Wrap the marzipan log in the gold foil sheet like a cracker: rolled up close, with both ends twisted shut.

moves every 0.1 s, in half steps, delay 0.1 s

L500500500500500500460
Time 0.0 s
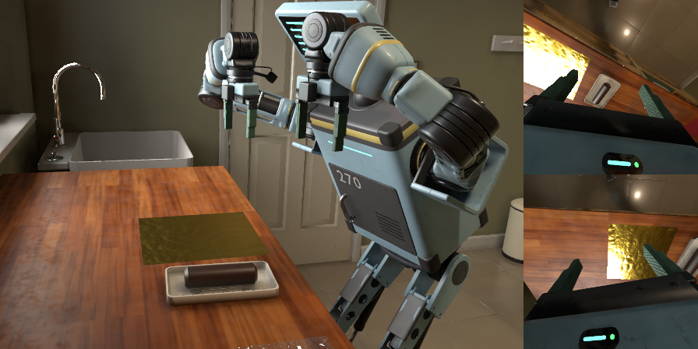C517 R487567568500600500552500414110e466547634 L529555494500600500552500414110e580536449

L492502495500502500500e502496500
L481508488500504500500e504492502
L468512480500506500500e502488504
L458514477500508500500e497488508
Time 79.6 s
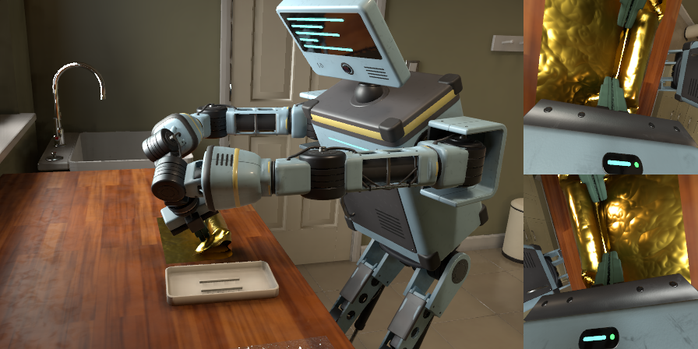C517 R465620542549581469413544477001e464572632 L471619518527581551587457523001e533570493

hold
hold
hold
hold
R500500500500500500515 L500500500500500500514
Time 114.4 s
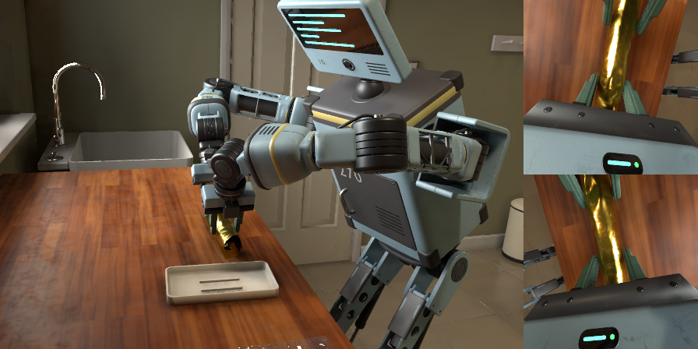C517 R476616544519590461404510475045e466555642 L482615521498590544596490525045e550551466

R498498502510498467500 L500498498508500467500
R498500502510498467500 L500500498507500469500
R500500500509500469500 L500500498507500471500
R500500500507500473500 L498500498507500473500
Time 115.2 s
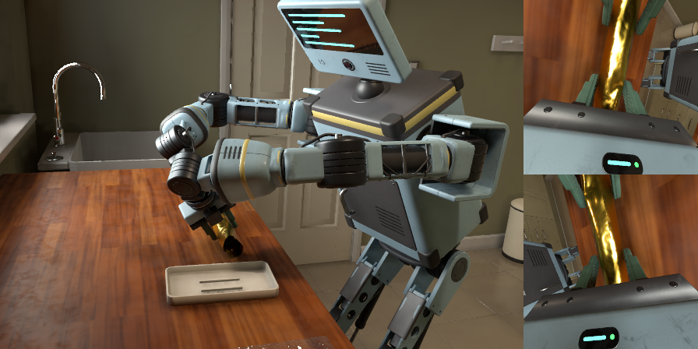C517 R476616544557577471418553478045e464563633 L481615521535577554582448522045e537562483

L500500498501500492500
hold
hold
R500500502
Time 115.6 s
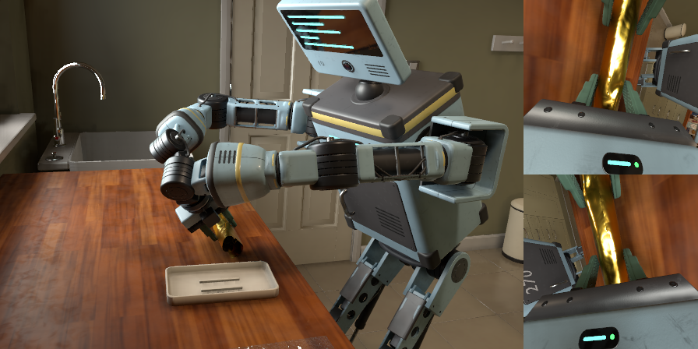C517 R476616544561574472421557479045e464563632 L481615521538574555580443521045e536563485

R500500502500500500516 L500500498500500500516
R500498502500500502500 L500498498500500502500
R498494502500500504500 L498496498498500504500
R498492500497500508500 L498494500497500506500
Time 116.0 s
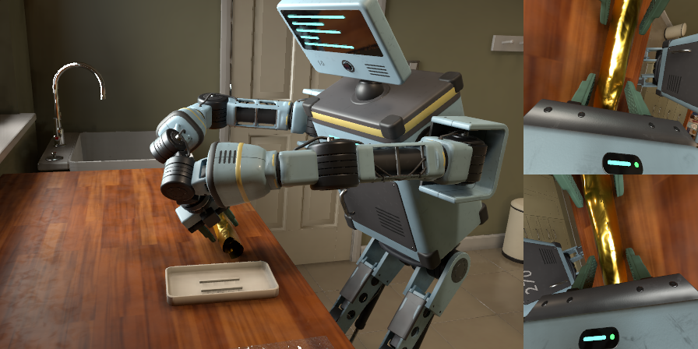C517 R476616544560575472420556479061e464563633 L481615521538575555580444521061e536563484

R498492498497500510500 L500494502497500508500
R498494498497500512500 L500494502497500512500
R498496498497498514500 L498494500496500516500
R498496500496500520500 L498496500496500522500e522466468
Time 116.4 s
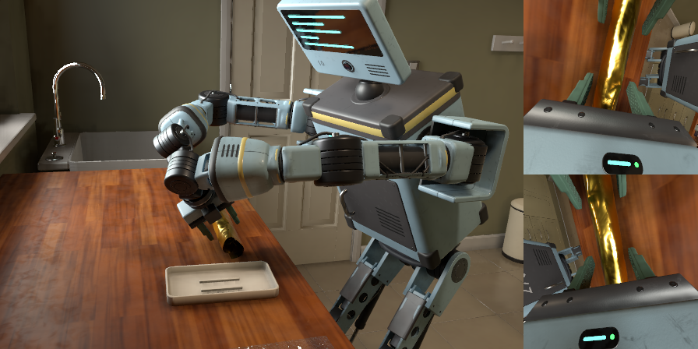C517 R475614544554579470416549477061e464561635 L481614521532579553584451522061e539559480

R500496500493500525500 L498496500493500525500
R502496500491500529500 L502496500493500527500
R504498502493500529500 L504500500493500529500
R504496500493500531500 L502496500493498531500
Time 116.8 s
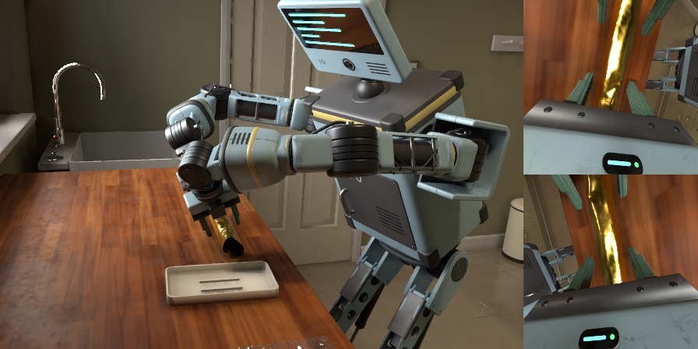C517 R475613544538586466408530475061e465556639 L481614521516586548592469524061e545551471

R502496500490500533500 L502496500490500533500
R502496502490500533500 L504496500490500533500
R502498502493500531500 L504496500492500533500
R502498500493500531500 L504500500493500531500
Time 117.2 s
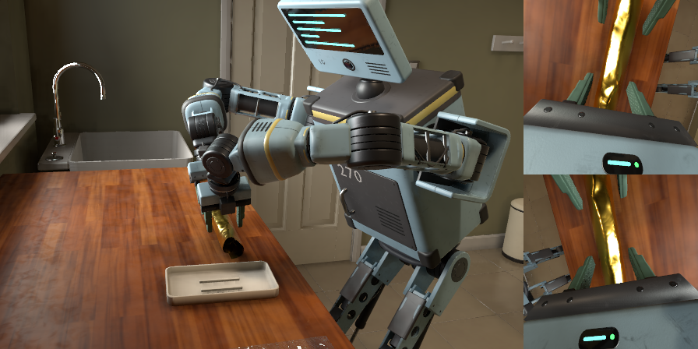C517 R476613544516590460404505474061e467551643 L482613521493590542597495526061e553545464

R504500500491500531500 L504502500491500531500e530466485
R504502502491500531500e505484507 L504502500491500531500
R504504502493500531500 L504500500493500529500
R504502500493500529500 L500500500493500529500
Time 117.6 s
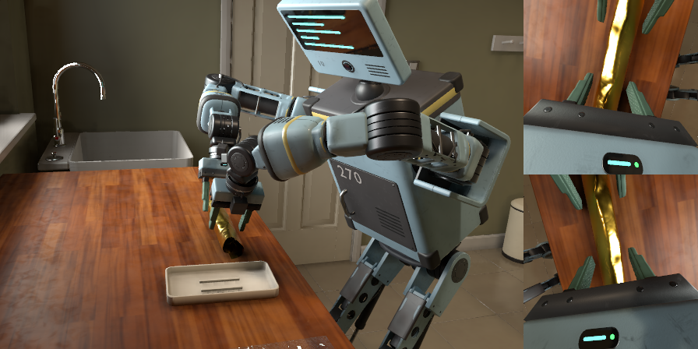C517 R477613544494589454405480474061e467548644 L483613521472589536595520525061e559537461

R504508500493500527500 L500506498493498527500
R500506500493500527500 L500504500493500527500e511468507
R500504500493500525500 L500504500493500525500e510482503
R498504498494500521500 L498504500494500521500e506496499
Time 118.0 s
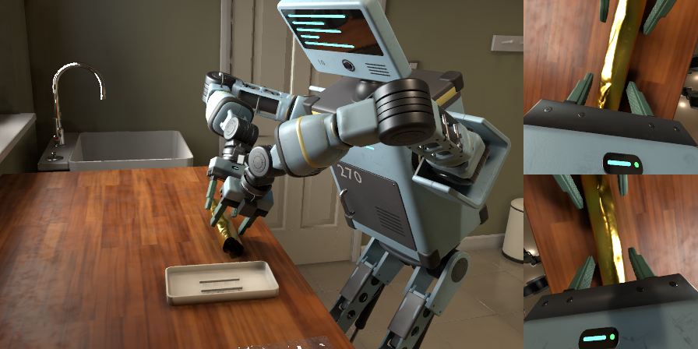C517 R477614544476583450412459476061e467549643 L483614521453582532588541523061e562531462

R496504498494500515500e499504494 L496504500496500516500
R494502499497500512500 L494502499497500512500
R494504499497500510500 L498506500497500510500e501522486
R496504500497500508500 L496504500497500508500
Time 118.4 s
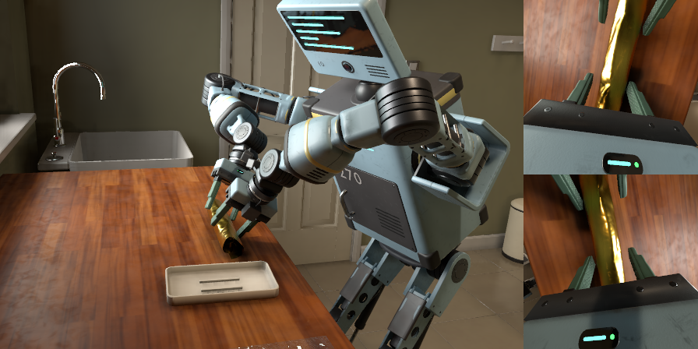C517 R476615544466578447417449478061e467550642 L482615521444578529583552522061e562534461

R498504500499500506500 L496504498499500506500
R498504500500500504500 L498502500500500504500
hold
hold
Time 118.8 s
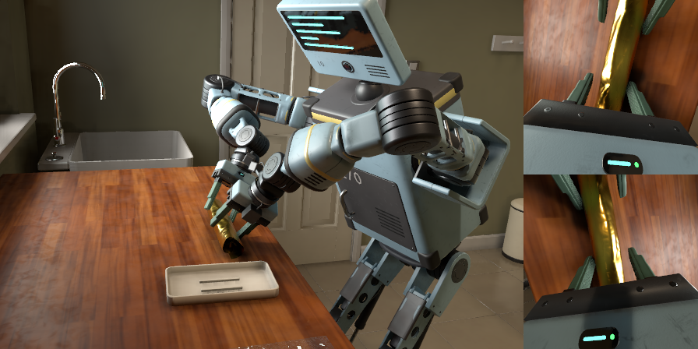C517 R476616544463576446419445478061e466551642 L482616521441575529581555522061e562536459

hold
R502500500500500500497 L502500500500500500497
R504502500 L502502500
R504502498500500500497 L504504500500500500497
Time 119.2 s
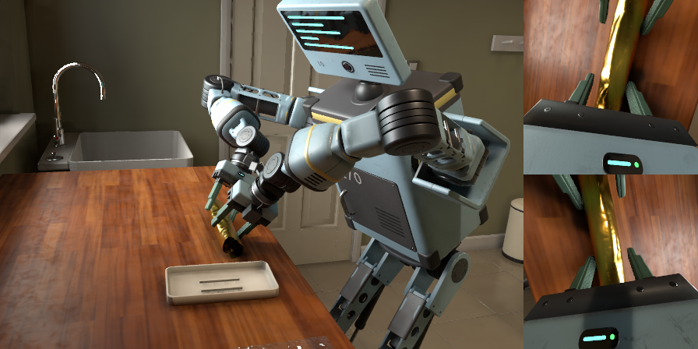C517 R476616544463576446419445478058e466551642 L482616521441575529581555522058e562536459

hold
R502500500500500500497 L502502500500500500497
hold
R500500500500500500497 L500500500500500500497
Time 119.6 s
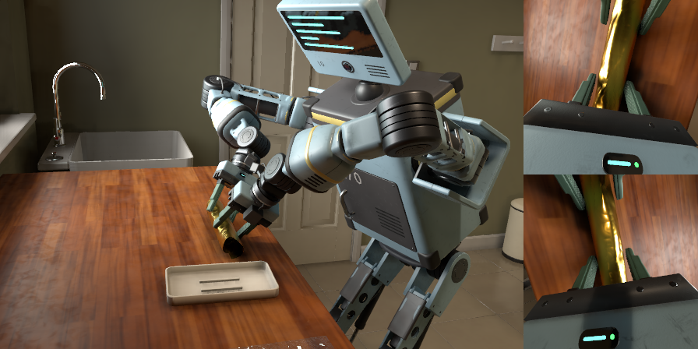C517 R477616544463576446419445478052e466551641 L482616521441575529581555521052e563537459

hold
R500500500503500494497 L500500498501500494497
R500500500503500488500 L500500500503500488500e495488510
R498498500504500484497 L498498502504500484497e496498504
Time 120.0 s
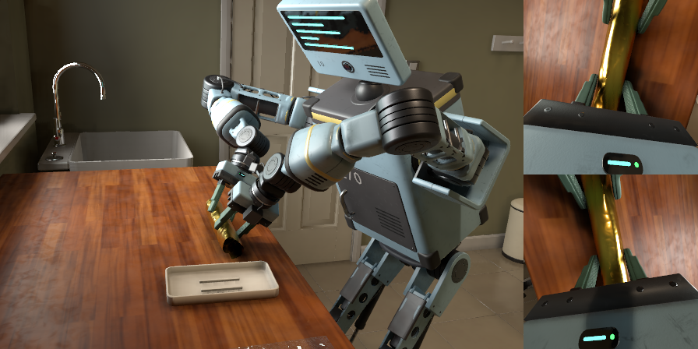C517 R477616544467578447417449478046e466551642 L482616521444578530583551522046e562535460

R498500500506500481500 L500500500504500480500
R498500502506500479497 L500500498506500479500
R500500502507500477500 L498500500507500475500
R498502500507500473500 L498500500507500473497
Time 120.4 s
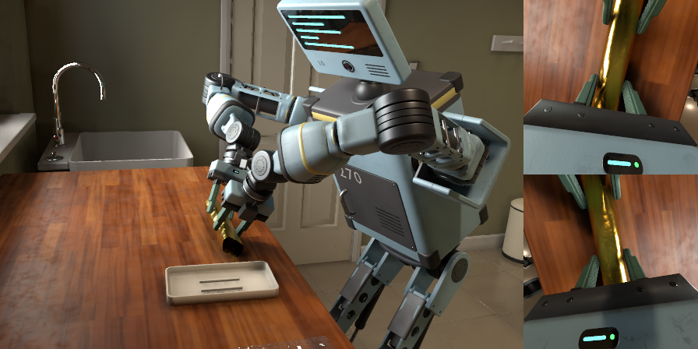C517 R476616544480584451410464476045e467549643 L482616521458584533590536524045e560538460

R498502500509500471500 L498500500507500471500
R500502500509500469500e500496498 L498500500507500469500
R500500500509500469500 L500500500509500469500
R502500502510500467500 L500500500509500469500
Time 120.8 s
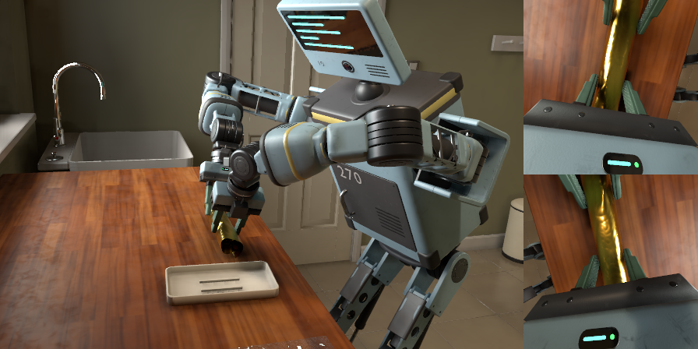C517 R476616544500590456404487474045e467549643 L482616521478590539596513525045e556545461

R500500502508500467500 L500500500507500469500
R500502502507500469500 L500500500508500467500
R500502502509500469500 L500500500508500467500
R500500502509500469500 L500500500507500469500e471518531
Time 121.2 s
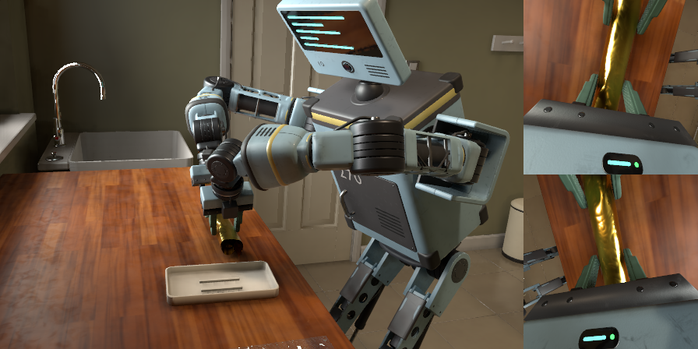C517 R476616544522590462404513474045e466553641 L482616521501590544596487525045e550551466

R498500500509500471500 L500500500507500471500
R498502500507500473500 L500500500507500473500
R500502498507500475500 L500502500507500475500
R500500500507500477500 L500500500507500477500
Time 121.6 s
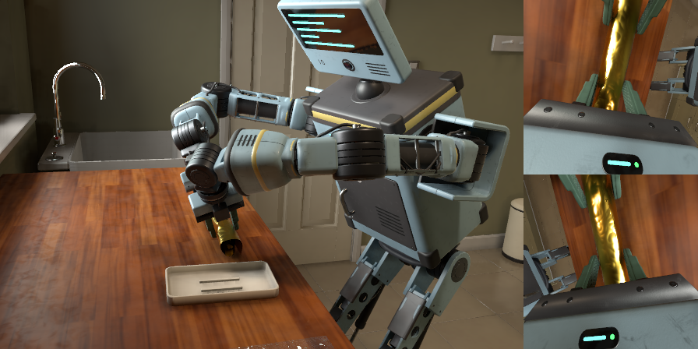C517 R476616544542585467410535475045e465557638 L482616521519585549591465524045e544555473

R498500500506500481500 L500500500506500481500
R500500498506500483500 L500500498504500484500
R500500498503500486500 L500500498503500486500
hold
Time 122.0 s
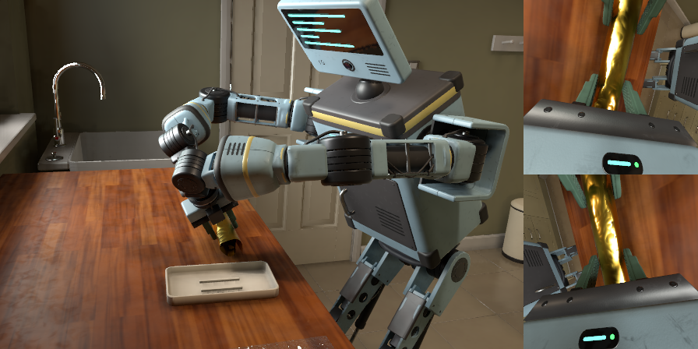C517 R476616544553579470415548477045e464560635 L482616521530580553585453523045e540560478

L500500500500500498500
hold
hold
R498496502500500500530 L500496500500500502513
R496492502 L498494500
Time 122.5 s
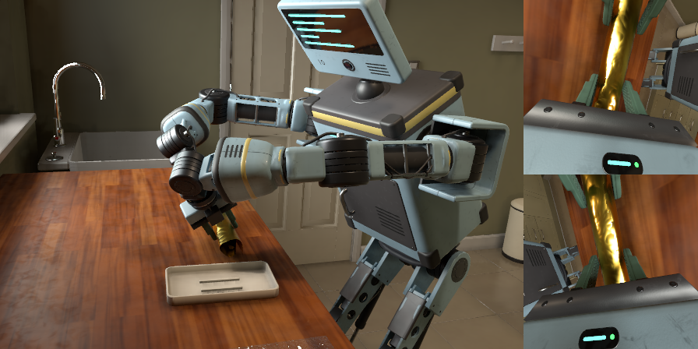C517 R476616544553579470415548477046e464560635 L482616521531579553585452523045e540560479

R494490501 L498492500498500504500
R494488501 L498490500497500506500
R494486503500500502500 L498490500499500506500
R493486505 L498492500499500506500
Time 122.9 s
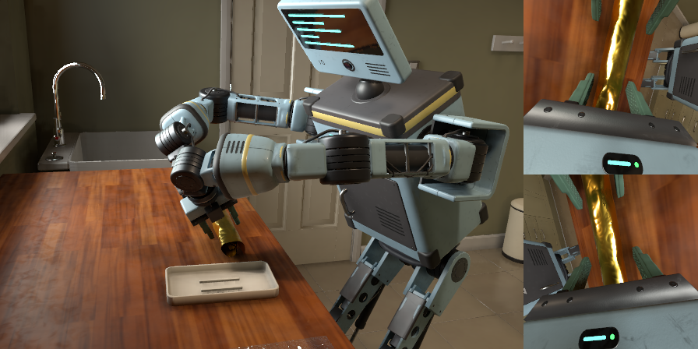C517 R475613544553579470415548477075e464559635 L481613521528581552586455523058e540558477

R491486507 L498492500497500506500
R491484509500502502500 L496492500497500508500
R491484509494504499500 L498494500495502510500
R493482511488506497500 L500494500491502511500
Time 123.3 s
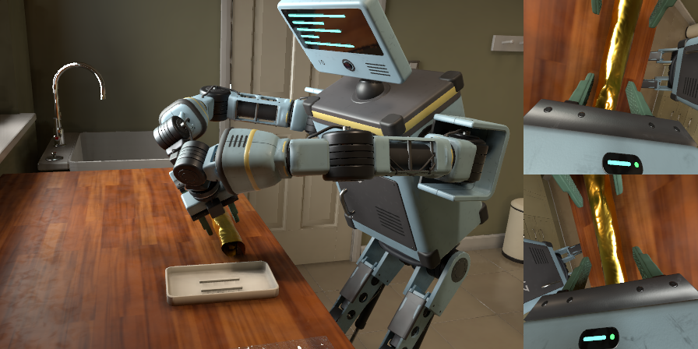C517 R473610546552580469415547477075e465558638 L481612521524583550589461524058e542555476

R490482517485508494500 L500494504489502513500
R488482521485510494500 L499494508486502515500
R487484525485510494500e511504549 L501496510486502515500e510464497
R489482529483510494500 L503494510486502515500
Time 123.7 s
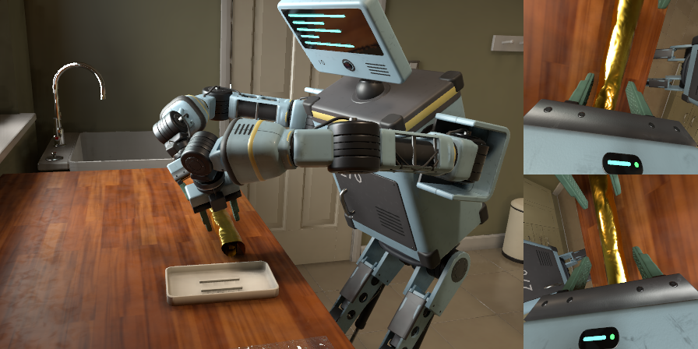C517 R470606550552574457415547478075e467560648 L481611522515589542593472525058e544549474

R489482531483510492500 L505494513486502517500
R489482531483510492500 L503494512486502517500
R491482529483510494500 L503500512484502516500
R493482527481510494500 L501502512484502516500
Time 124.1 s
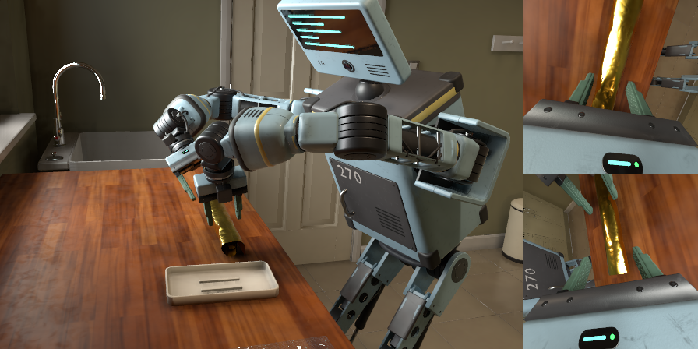C517 R468602557552564444416549478075e470562660 L481610525505595532596487526058e546542474

R493482523481510492500 L500500514484502516500
R493482523483512492500 L499500514482500516500
R496482520483512492500 L498502516482498516500
R496484518483512490500 L500504520482498516500
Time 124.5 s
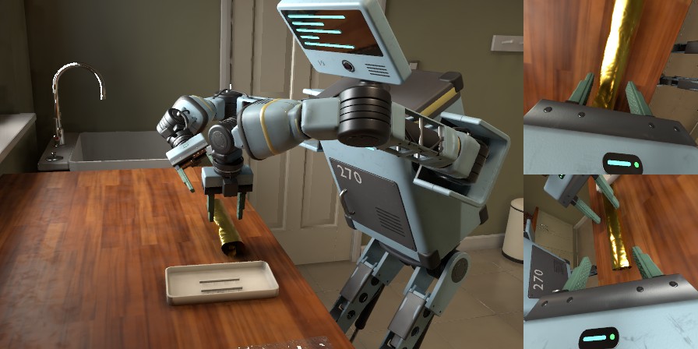C517 R466598562550553431416550478075e475565669 L481610528493598519596502526058e547535478

R496484518485512490500 L500506520482498514500
R496484520485512490500 L500504518482498514500
R496484518485512488500 L500504514482498516500
R494486515485512488500 L499502510482498516500
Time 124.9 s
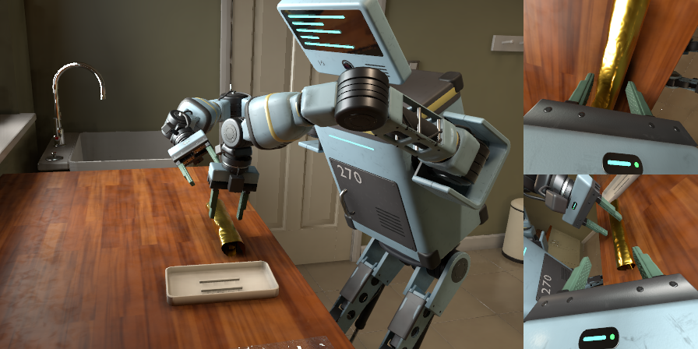C517 R466594566546541421418554480075e480567676 L481611532481598506595517527058e547527485

R496486516485512490500 L497504506482498514500
R496486516485512490500 L495504506484500514500e495488524
R497486514485510490500 L498504502489500511500
R497488510487510493500 L498506500
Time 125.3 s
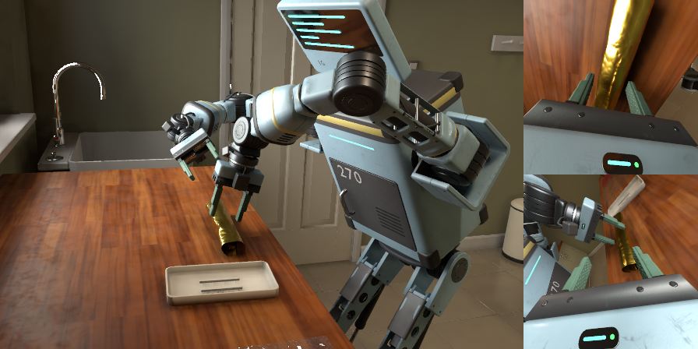C517 R465591569541528413421558481075e484568682 L481612534470595494592531524058e546524490

R499490510487510493500 L496510500498500502500
R497488510487510491500 L496510500500500502500
R497490510489508493500 L496510500
R497490510491508493500 L496512500500500502500
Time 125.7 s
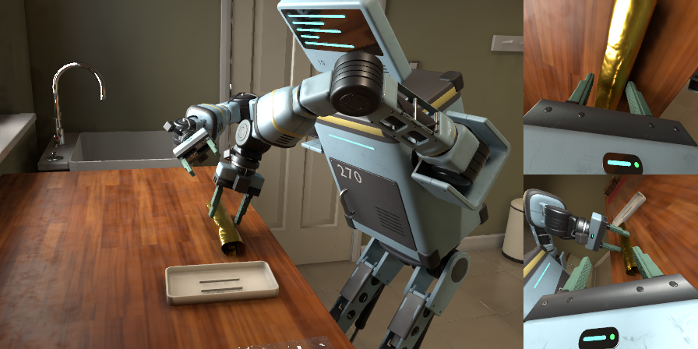C517 R464588572536517408423561481075e488569686 L480614533468595492591533524058e545525491

R501490508491508493500 L498514500
R501492506490508495500 L498512498500500502500
R501494506490508495500 L498512498
R502494504492506495500 L498512498
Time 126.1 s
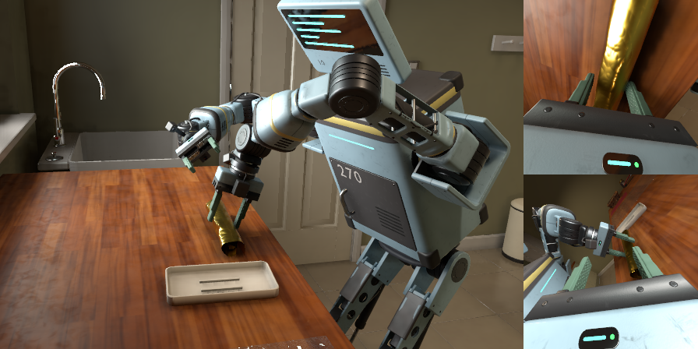C517 R464586573531509405424563481075e491569688 L479617533467594492591534524058e544526492

R500494504494504495500 L496510498
R500496502494504495500 L494506495500500502500
R502498502
hold
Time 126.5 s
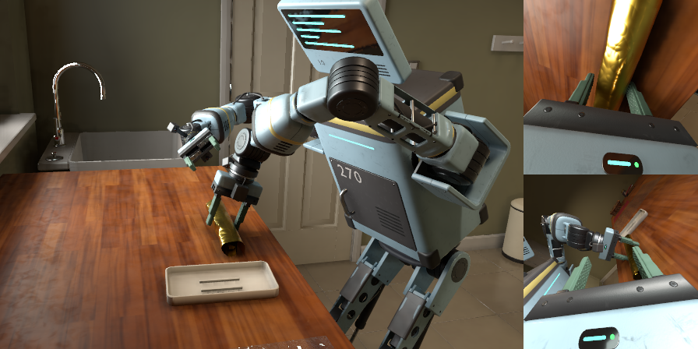C517 R464585574528503404426564481075e492569689 L479619532466594492591535524058e544527491

L500500500
hold
L500500500500500500495
R500500498500500496500 L502500500
R500500498501500490500 L504500500500500500495
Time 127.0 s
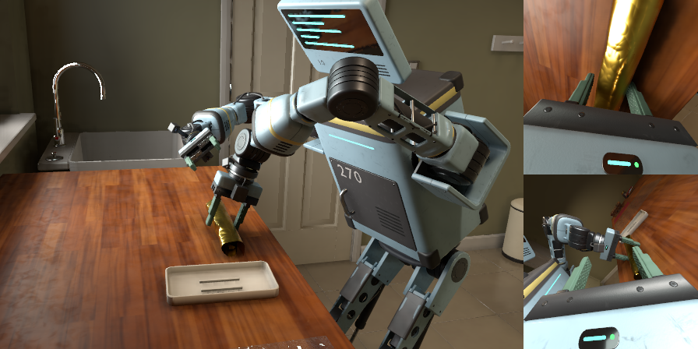C517 R464585574528503404426565481075e492569689 L479619532466594492591535524053e544527491

R498500500503500486500
R498500500504500484500 L500500500500500500495
R500500500504500482500 L500500500
R502502500506500481500 L500500500500500500495
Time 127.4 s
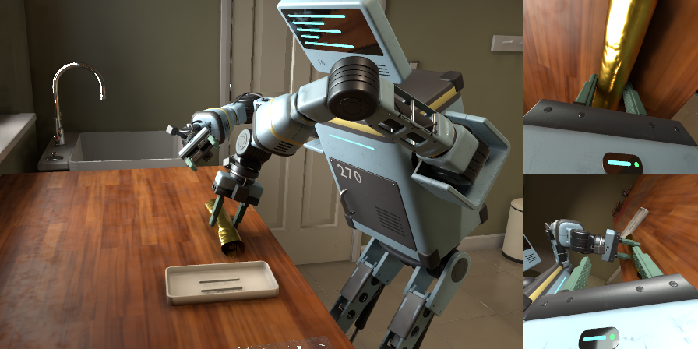C517 R464585574528502404434573482075e492569689 L479619532466594492591535524045e544527491

R502500500506500479500
R500498498507500477500 L500498500
R500500498507500475500 L500496500
R502500498507500475500 L500492500
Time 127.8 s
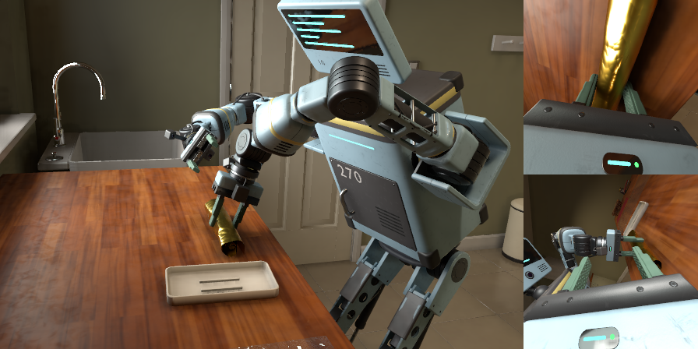C517 R464585574528502404447584486075e492569689 L479619532466594492591535524045e544526491

R502500500507502473500 L500490500
R500500500507502471500 L500490502
R500500498507500471500 L500488502
R500500498507500471500 L500484502
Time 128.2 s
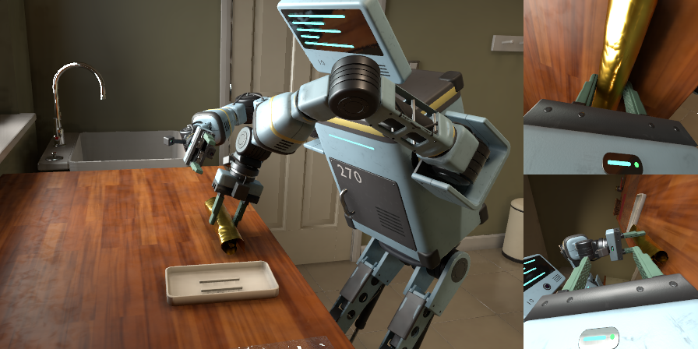C517 R464585574528501404467594491075e492570689 L479617533466594492591535524045e545526491

R500500498509500469500 L500482500
R500500498510500467500 L500482500
R500498498508502467500 L500482500
R500500498508502467500 L502480500e503502490
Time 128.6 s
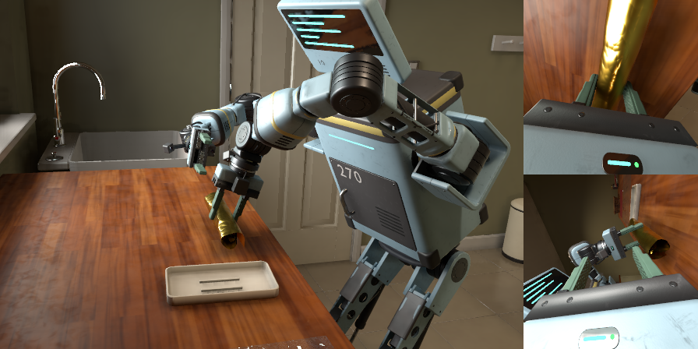C517 R464585573528501404491600498075e491570689 L479613533466594492591535524045e546524491

R500500498510500467500 L502478500500500496500
R500500498509500469500 L502478498501500492500e500512486
R500500498509500469500 L500476500503500490500
R500500498510500467500 L500476502503500490500
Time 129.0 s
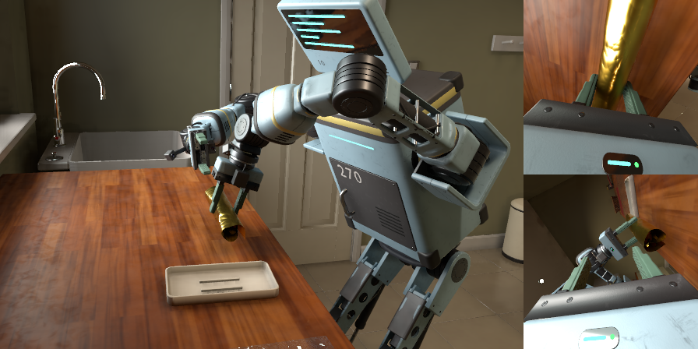C517 R464586573527500404516599505075e491570689 L480609533470595493592531524045e546526487

R500500498510500467500 L498474502501500490500
R502500500510502467500 L500476502501500488500
R502500500507502469500 L498476500503500488500
R500502500507500471500 L496474498503500490500
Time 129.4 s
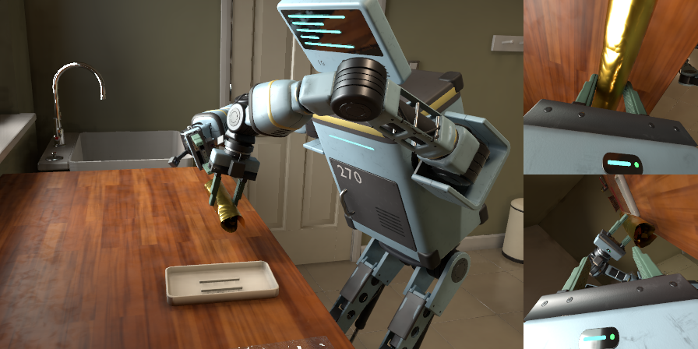C517 R465585572527500404540591511075e491570689 L479604533478597494594522525045e546527487

R500502498509500471500 L496472498503500490500
R500500498509500471500 L494472499503500490500
R500500500507500473500 L494474499503500490500
R498500500507500473500e498492500 L494474499503500490500
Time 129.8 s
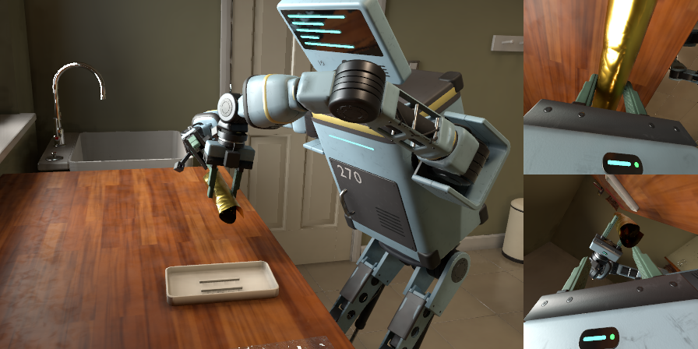C517 R465586572527500404559579517075e491570689 L478598532486599497596514525045e545528488

R500500498507500475500 L494476499501500492500
R500498498507500477500 L494478499501500492500
R500502498506500479500 L496480500503500492500
R500500498506502481500 L496476500503500492500
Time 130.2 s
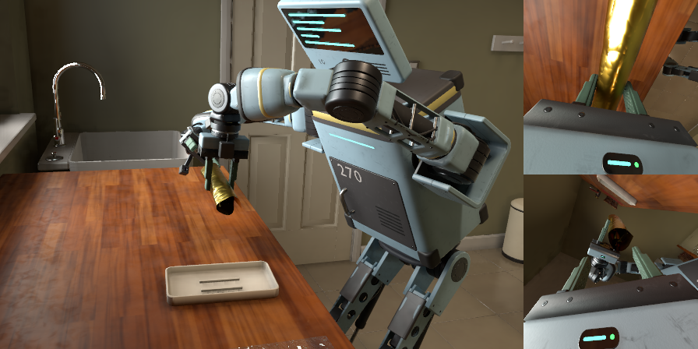C517 R464586572527500404573565520075e491569688 L477593532493600499596507525045e543528490

R500500498506502483500 L496478498501500494500
R500500500506500485500 L496482498501500494500
R502500500503500486500 L498484500501500494500
R502500500503500488500 L498488500
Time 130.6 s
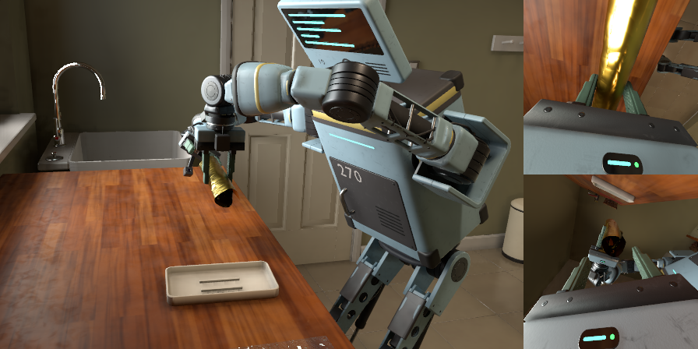C517 R465586571526501403581554522075e491569688 L476589532498600500597502525045e542529493

L498492500
R500498500500500498500 L500496500
hold
R500500500
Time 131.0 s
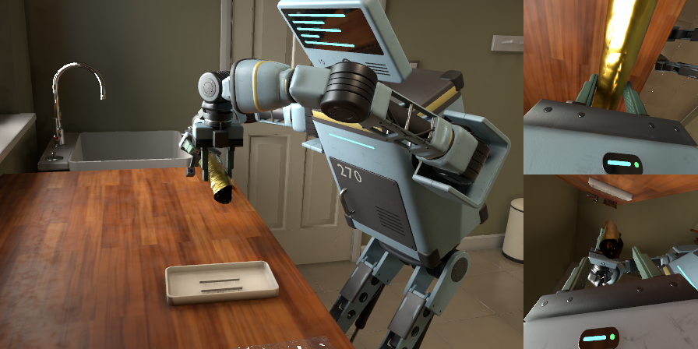C517 R465586571526500403584550523075e491569689 L476587532499600500597501525045e542529493

hold
R503500494
R503500488 L500498500
R506500485
R508500481
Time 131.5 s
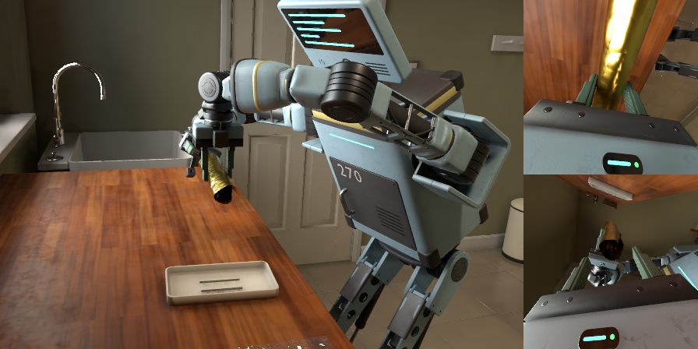C517 R465586569526500403584550523075e490569688 L476587532499600500597501525045e542529493

R508500479
R508500479
R507500477
R507500475
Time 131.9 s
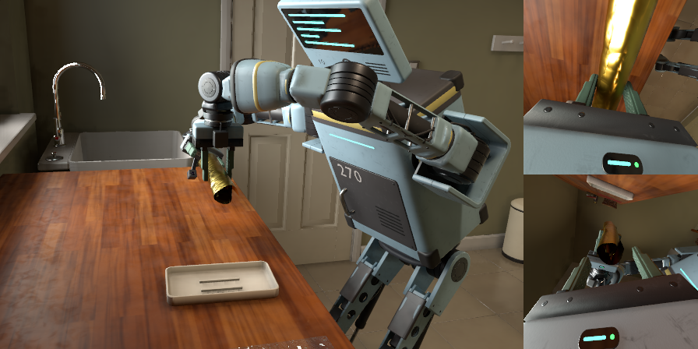C517 R467586564526500403584550523075e488570685 L476587532499600500597501525045e542529493

R509500475
R509500477e486496484
R508498479
R506498483
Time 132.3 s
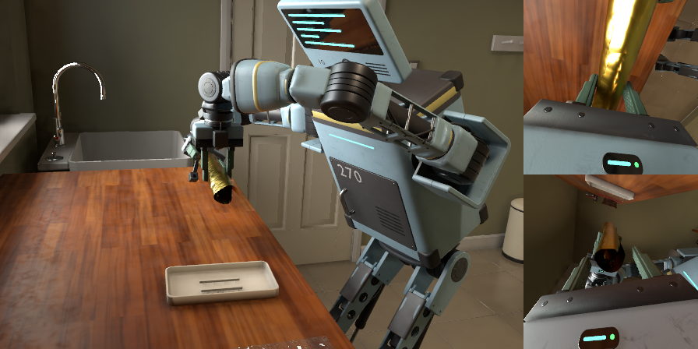C517 R469586559526500403584550523075e485569682 L476588532499600500597501525045e542529493

R506500485
R503500488
hold
hold
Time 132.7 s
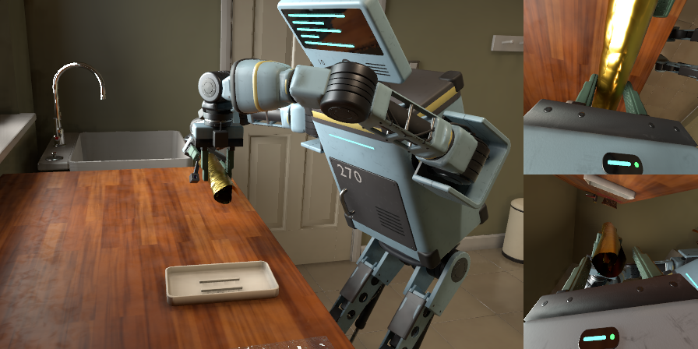C517 R469586557526500403584550523075e483570680 L476587532499600500597501525045e542529493

R500500500
hold
R500500500500500500494
hold
R500500500500500500494
hold
